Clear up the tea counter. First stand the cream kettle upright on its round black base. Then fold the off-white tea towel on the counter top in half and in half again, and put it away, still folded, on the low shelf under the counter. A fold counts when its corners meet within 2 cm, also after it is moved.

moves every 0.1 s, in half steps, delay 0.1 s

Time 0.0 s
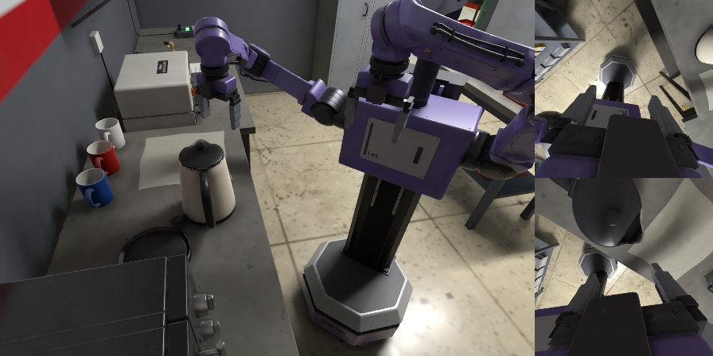C541 R469616442500600500417500555094e491601513 L558596398500600500417500555094e636569383

hold
R500496500 L500496500
R500486500e500486500 L500486500e500486500
R500472500e500472500 L500472500e500472500
R502456501e500456500 L500456500e501456498
R502442501e500446500 L502444501e499446502
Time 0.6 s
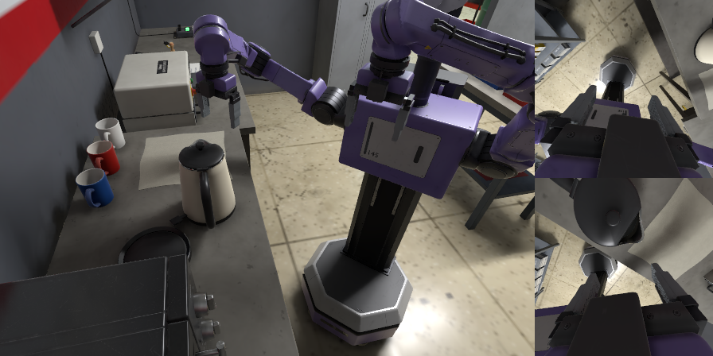C541 R469613442500600500417500555094e491597513 L558593398500600500417500555094e635565383

R502434501e503436499 L502434501e500442506
R500436500e503438499 L502436501e500442506
R500442500e503442499 L500440500e499444504
R500446500e500446500 L500446500e500446500
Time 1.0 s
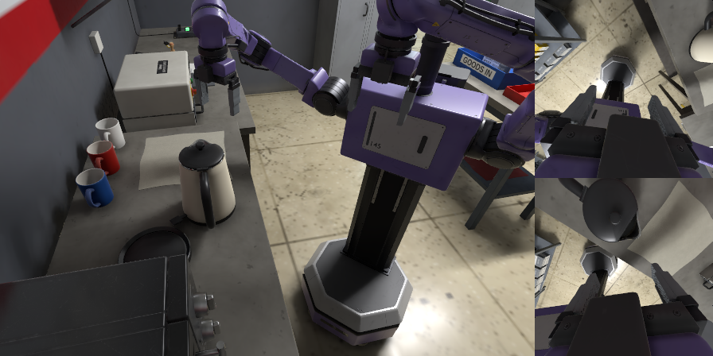C541 R469603442500600500417500555094e492587513 L558582398500600500417500555094e635555384

R500446500e500446500 L500446500e500446500
R500444500e500446500 L500446500e500446500
R500444500e500446500 L501446498e500446500
R502446501e500446500 L500446500e501446498
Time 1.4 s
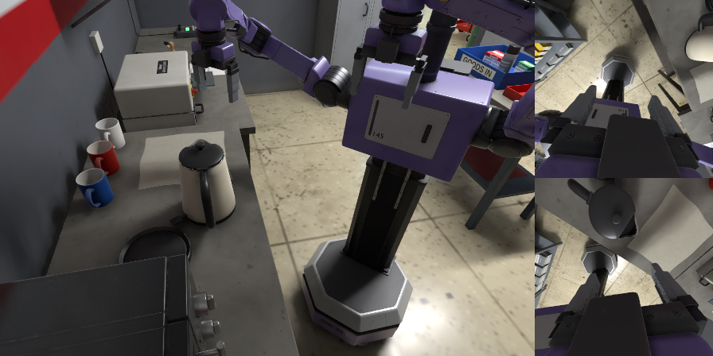C541 R469594442500600500417500555094e492578512 L558573398500600500417500555094e635547384

R500446500e500446500 L500446500e501446498
R501446498e500446500 L500444500e500444500
R500446500e500446500 L500446500e500444500
R500446500e500446500 L502446501e501446498
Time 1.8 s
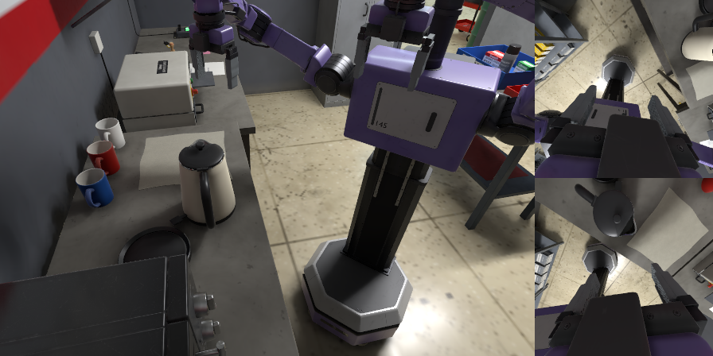C541 R469585442500600500417500555094e491569512 L558564398500600500417500555094e635537384

R502454501e497452501 L502454501e502448494
R502464501e497462503 L502466501e503456491
L501480498
hold
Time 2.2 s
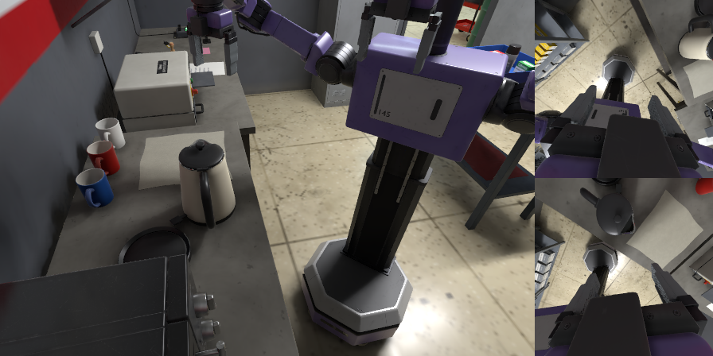C541 R470577442500600500417500555094e491562513 L558557398500600500417500555094e636530383

hold
hold
hold
L502500501
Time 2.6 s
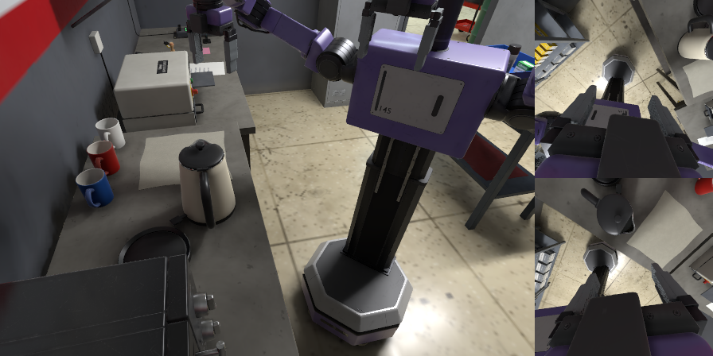C541 R469577442500600500417500555094e491562513 L558557398500600500417500555094e636530383

hold
hold
R499500496501500503500
R501500492502498505500
R503502486507496509500
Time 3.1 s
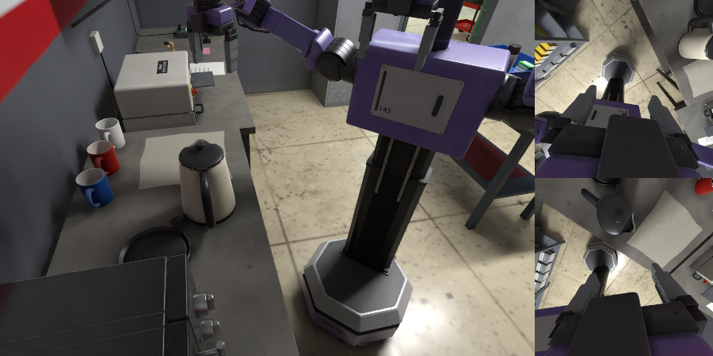C541 R469577442500600500417499555094e491561513 L558557398500600500417500555094e636530383

R505502480511494512500e506474483
R506504472513492517500e510464478
R506506466514488520500e512458472
R504508457517484525500e514454465
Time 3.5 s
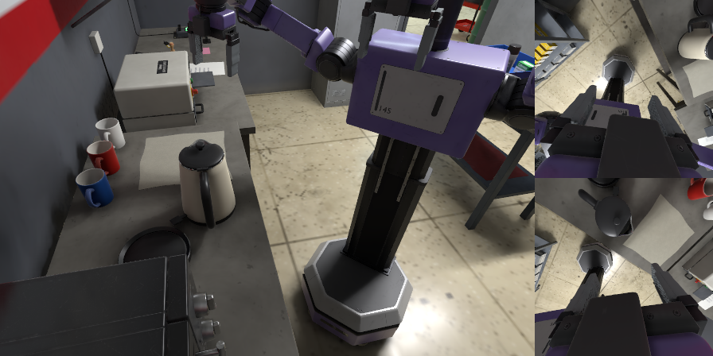C541 R470578439492599506415490552094e492556509 L558557398500600500417500555094e636530383

R498512451518480532500e519448458
R488516443522474540500e523444453
R473516438524466547500e527444448
R457512434524458553500e529444447
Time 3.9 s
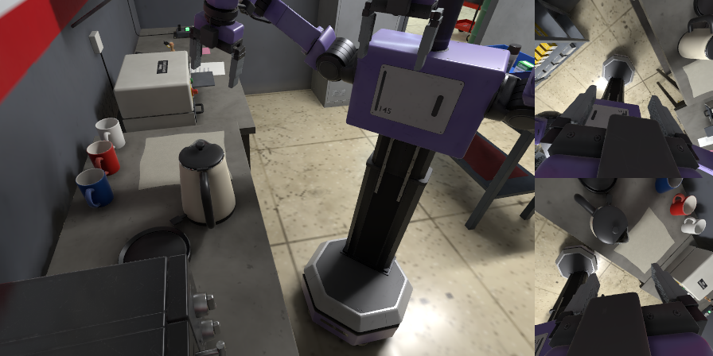C541 R469580431473595516413469539094e496547501 L558557398500600500417500555094e636530383

R442508431526448558500e533448448 L500500500
R430498427531440562500e537448449
R424490420537432564500e540452446
R427484411543426564500e545452444
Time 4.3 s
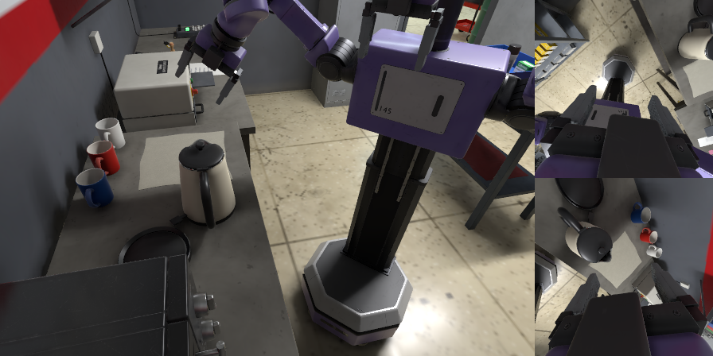C541 R459581419440578517422438507094e501539492 L558557398500600500417500555094e636530383

R435482401548420563500e550454443
R449484393555416562500e557454441
R465490388562412560500e562458439
R481500385569410556500e567462437
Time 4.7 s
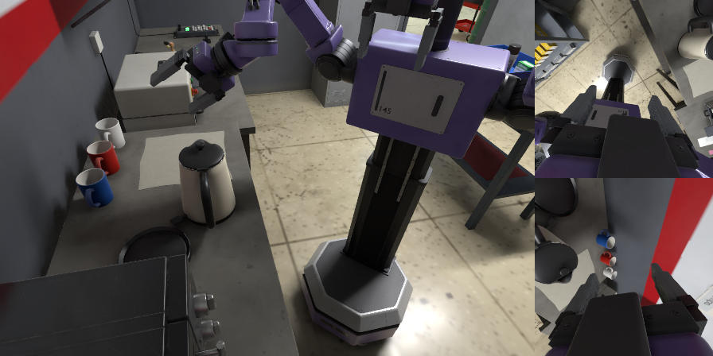C541 R449579403412548502456421457094e510531482 L558557398500600500417500555094e636530383

R497514387577408552500e571466436
R511532396583408546500e576470435
R524550409590410540500e578474434
R529568430596412536500e581480437
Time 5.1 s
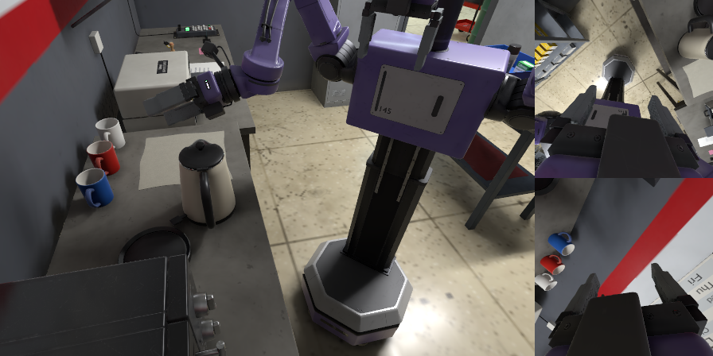C541 R448581385409528471510445417094e522526470 L558557398500600500417500555094e636530383

R529580453601416531500e578486441
R521588482607418527500e572494447
R509586512610422524500e558498457
R496584541614424521500e544502467
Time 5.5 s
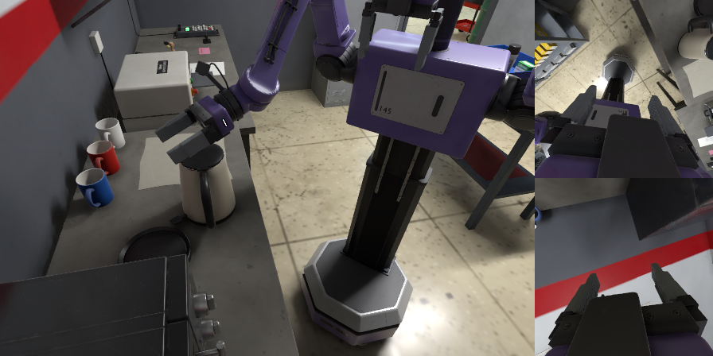C541 R452594377423538448556502417094e534524461 L558557398500600500417500555094e636530383

R486576569614428519500
R481570595616430513500
R478558622618434509500
R481546646618438503500
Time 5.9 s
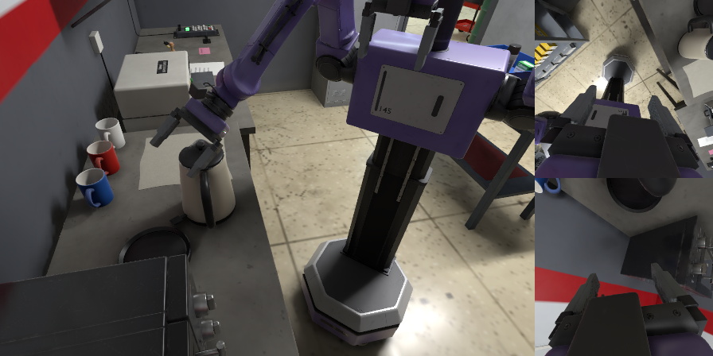C541 R450607388440565453580549465094e538525457 L558557398500600500417500555094e636530383

R482528665615444498500e525506477
R488510680613452491500e525506477
R491490683605460484500e524508474
R498472669594472480500e517510474
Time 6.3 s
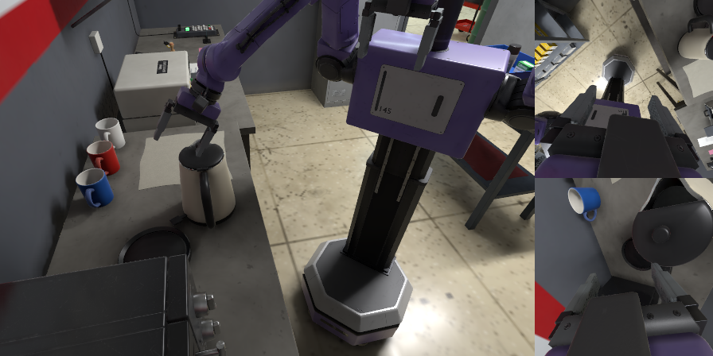C541 R447612415451586486582550527094e542526454 L558557398500600500417500555094e636530383

R505460637574488475500e510514472
R511460589554504474500e501520466
R516464533530520475500e491526461
R520474484512528477500e484530456
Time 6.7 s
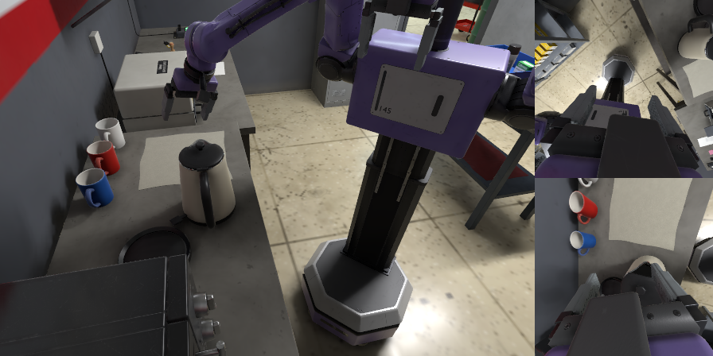C541 R448606437464591520585523548094e543528449 L558557398500600500417500555094e636530383

R524482449499534478500e479532457
R526490433495532479500e478534460
R527492429492530480500e478532465
R528496432493524483500e481530470
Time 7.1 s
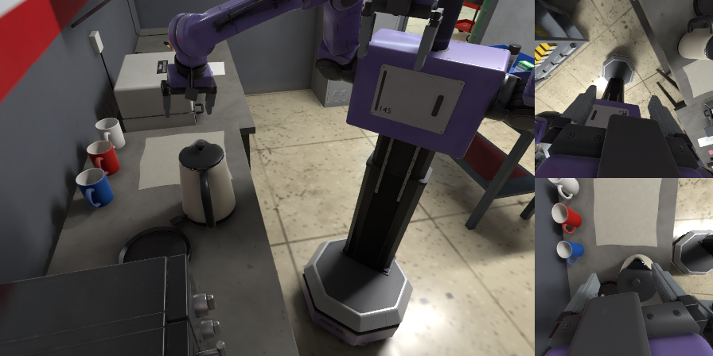C541 R452602430480595526594511532094e540534442 L558557398500600500417500555094e636530383

R528496440495520485500e484526473
R525496447496514488500e486524478
R522496457496510488500e490520481
R516498465497508490500e490516486
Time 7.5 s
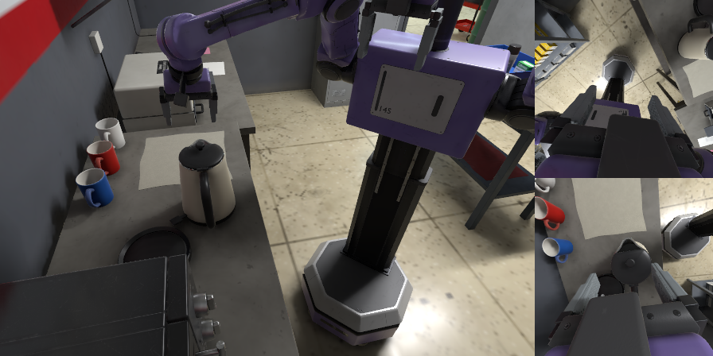C541 R456602420491596525598504521094e537538438 L558557398500600500417500555094e636530383

R512498477498506493500e493512489
R507500486
R505500493
hold
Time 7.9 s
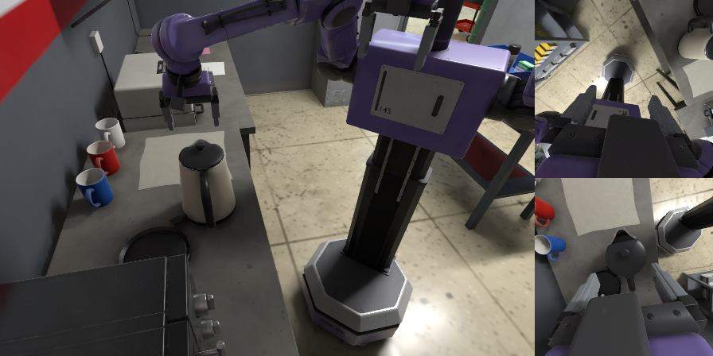C541 R458602416495597524598500518094e537539437 L558557398500600500417500555094e636530383

hold
hold
R503516491e493500502
R505534480e487504500
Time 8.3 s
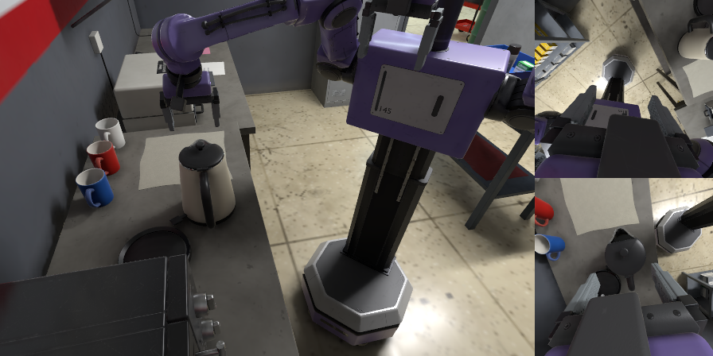C541 R458602415495597524598500518094e536539437 L558557398500600500417500555094e636530383

R509564463e480510497
R509584450e477520488
R512598443
R512598443
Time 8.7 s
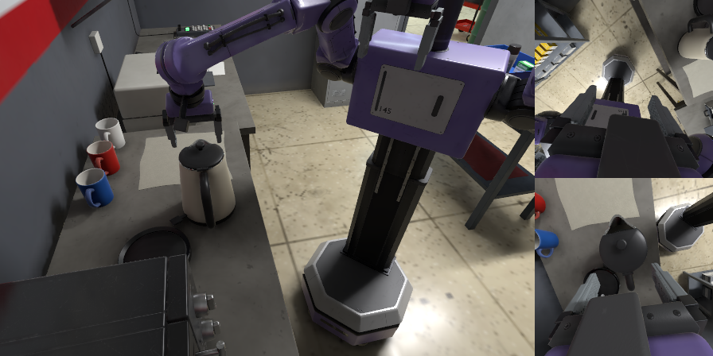C541 R459614408495597524598500518094e533542435 L558557398500600500417500555094e636530383

R511584451
R509562463
R505536479
hold
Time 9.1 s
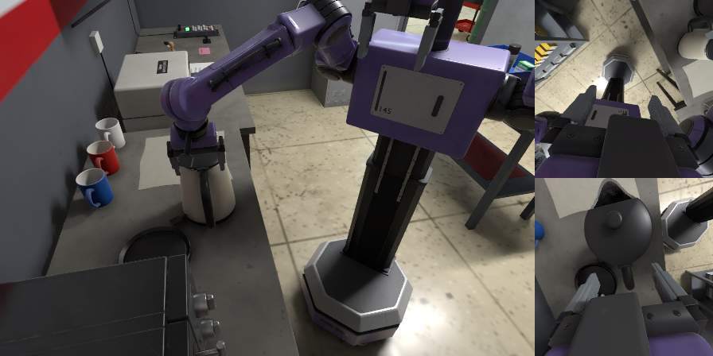C541 R461626401495597524598500518094e531548431 L558557398500600500417500555094e636530383

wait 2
R502500501
hold
R501510503
R502526507500498500500
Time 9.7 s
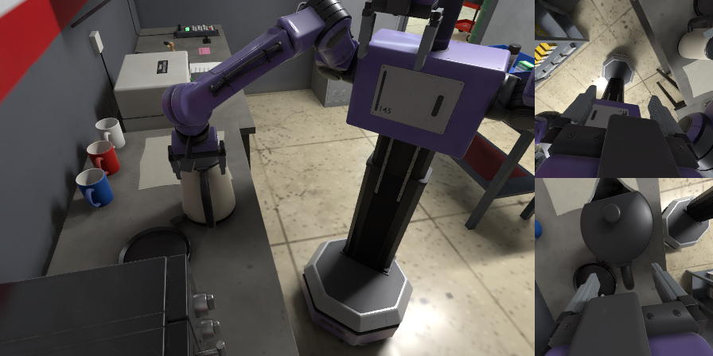C541 R461627401495597524598500518094e531548431 L558557398500600500417500555094e636530383

R503546510
R503564510
R502572507500498500500
R501572504
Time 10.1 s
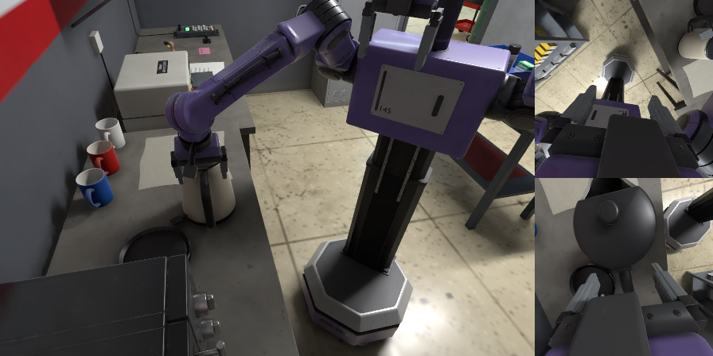C541 R461634402495597524598500519094e531551429 L558557398500600500417500555094e636530383

R499566502
R500556500
R500542500
hold
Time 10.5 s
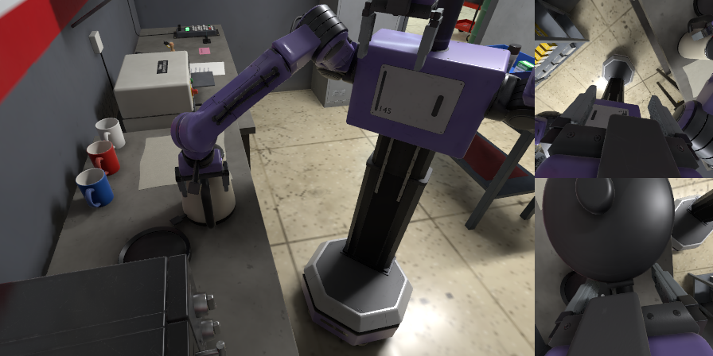C541 R461645402495597524598500520094e529555427 L558557398500600500417500555094e636530383

hold
hold
hold
R500500500500500500460
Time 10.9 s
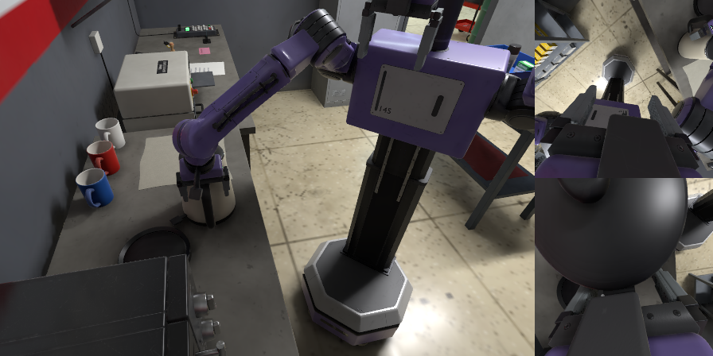C541 R461647402495597524598500520094e529556427 L558557398500600500417500555094e636530383

R500500500500500500460
R500500500500500500460
R499500502500500500460
R499500504500500500465
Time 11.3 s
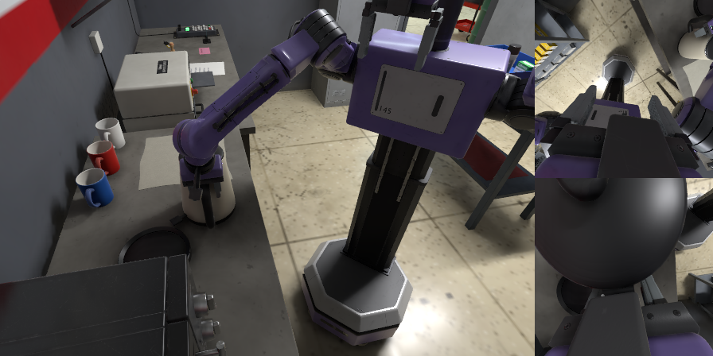C541 R461647402495597524598500520028e529556427 L558557398500600500417500555094e636530383

hold
hold
hold
R501478504
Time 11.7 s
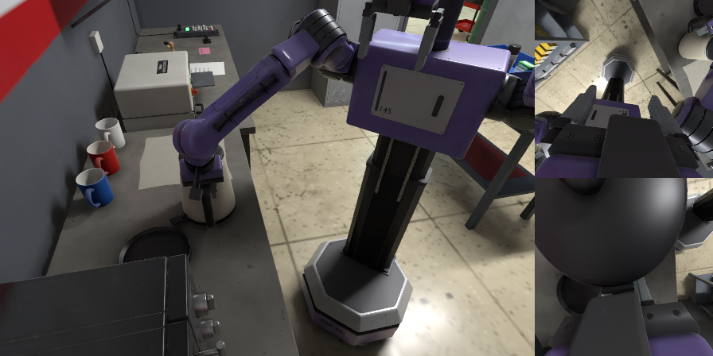C541 R461647402495597524598500520028e529556427 L558557398500600500417500555094e636530383

R499456502500498500500
R498434493500490500500
R496424482504478501500e500472517
R499432468506466502500e499484510
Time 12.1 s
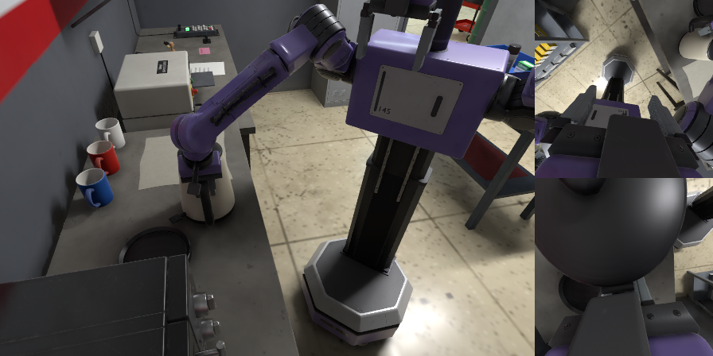C541 R461642402496598521598499522028e529552429 L557557398500600500417500555094e635530383

R498454457505458504500e494496504
R495474454504454501500e495508496
R492488457504452501500e494514494
R491492459504452501500e494514492
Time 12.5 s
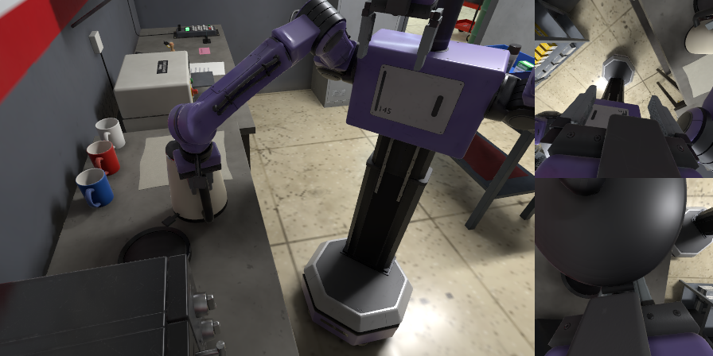C541 R460636395490598520589500545028e528551430 L558557397500600500417500555094e636530383

R492490461505452504500e494512494
R492488463505454504500e494514494
R493488466505454504500e491512495
R489490466503454503500
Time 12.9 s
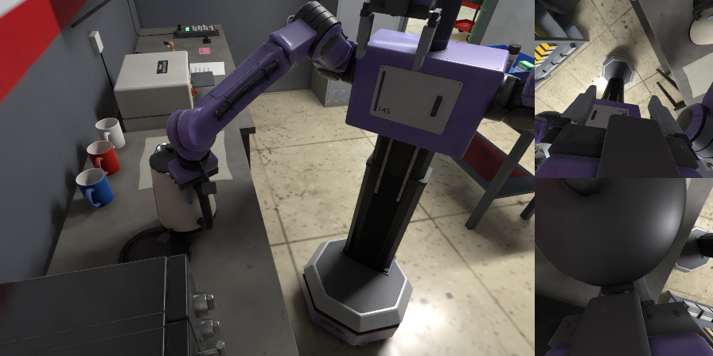C541 R457636388485598516573500568028e526553430 L557557398500600500417500555094e636530383

R486490468503452503500
R483488469503452503500
R483488471502454505500
R481488470502454505500
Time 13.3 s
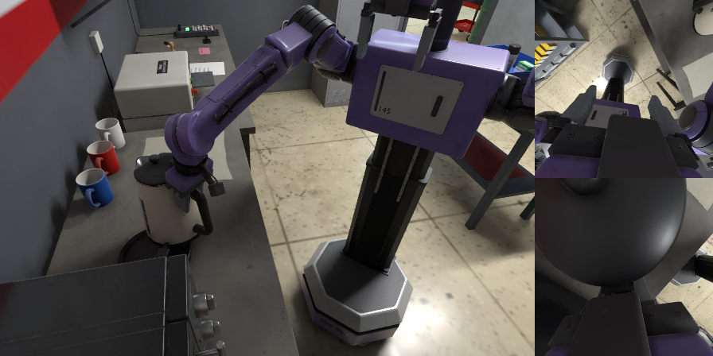C541 R454636382481598511551500586028e523555430 L557557397500600500417500555094e636530383

R479488469502454505500
R476488472502454505500
R476492472502454505500
R478504478502460507500
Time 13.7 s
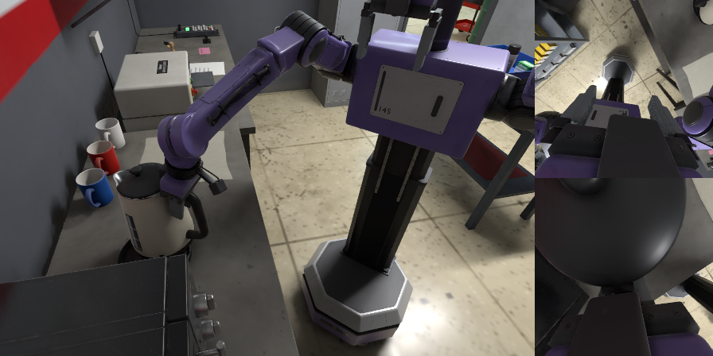C541 R450636377479598505525500597028e519558431 L557557397500600500417500555094e636530383

R483516481502466507500
R491528488
R498528495501490504500
R503518499
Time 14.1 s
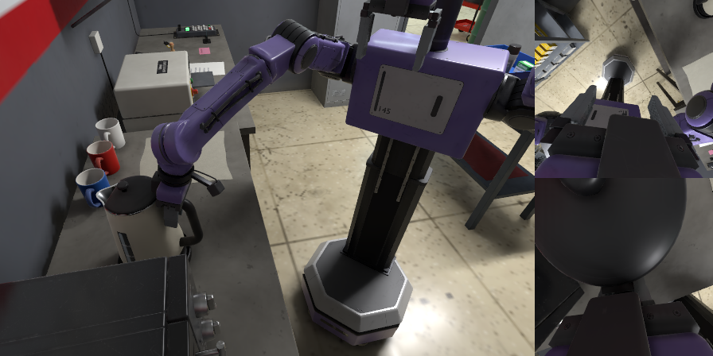C541 R447641374478598502507500600028e516563430 L557557397500600500417500555094e636530383

hold
hold
hold
hold
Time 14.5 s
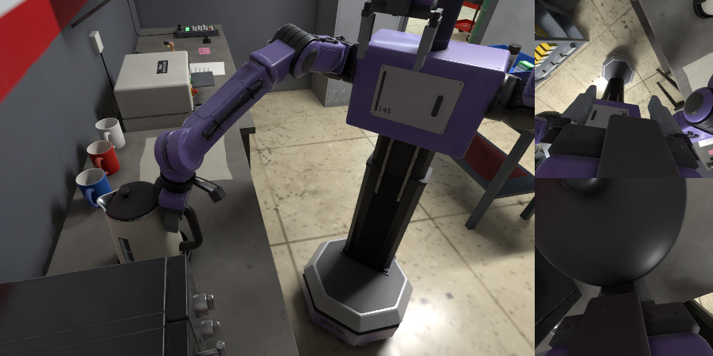C541 R447643373476597501506500600028e516563430 L558557398500600500417500555094e636530383

R504500501500500500540
R504502501500500500540
R503502503502500501540
R501504503502500501512
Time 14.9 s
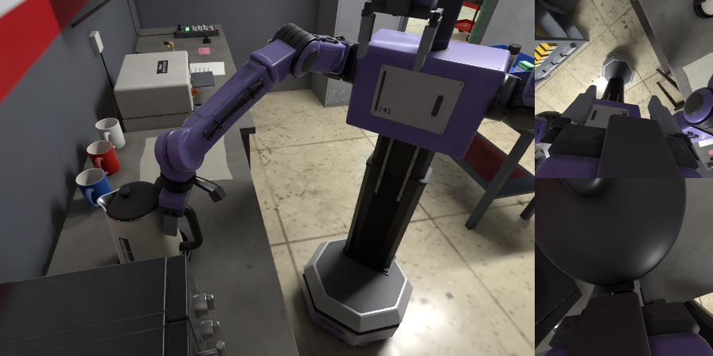C541 R447643373476597501506500600071e516563430 L558557398500600500417500555094e636530383

hold
hold
hold
hold
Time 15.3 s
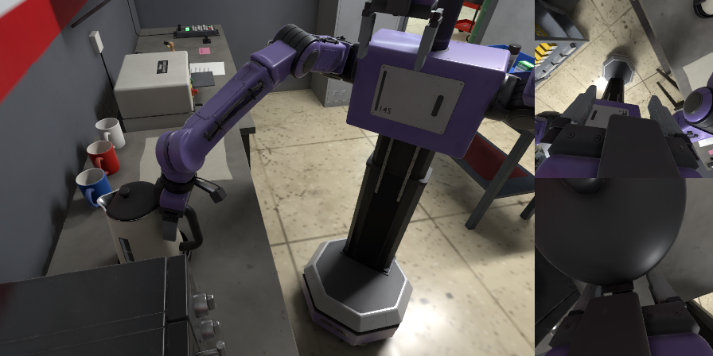C541 R447643374476597502506500600075e516563430 L558557398500600500417500555094e636530383

hold
hold
R504476499 L492522506502500505500
R509448499 L483548511507500511500
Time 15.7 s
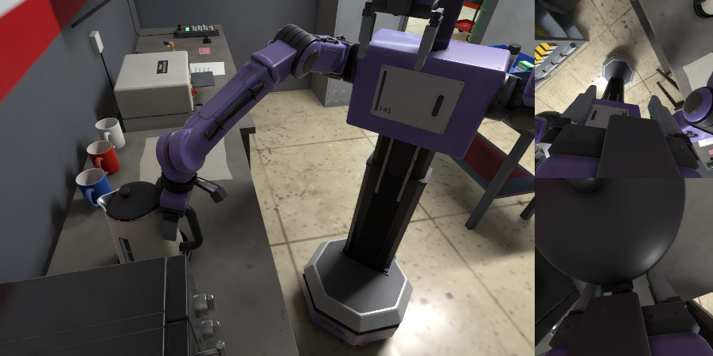C541 R447643374476597502506500600075e517563430 L558557398500600500417500555094e636530382

R515408499 L471584522512500519500
R520386505501500498504 L462608529517500525496
R516386533500498494500 L456624533520500528500
R510406569500494487505 L453630537521500531500
